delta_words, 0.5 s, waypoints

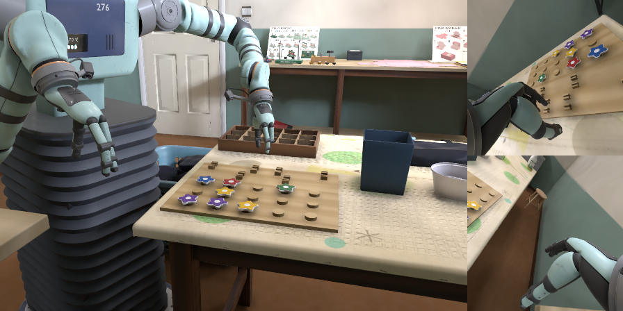R -218 193 545, 0 100 0, 77 0 -64, 81, tips 13 -10 103, 18 89 104, 3 89 105. L 76 300 944, -1 100 -1, -33 1 95, 28, tips 13 -11 104, 13 -67 106, 6 -36 62. Base. Camera 364, 0 32 95, 100 0 0

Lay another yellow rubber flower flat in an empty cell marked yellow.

R near 1 tipaway 0 L left 40 up 3 near 198 cw 15 tipright 1 close 1t500500500i500500500m500500500 B500500500
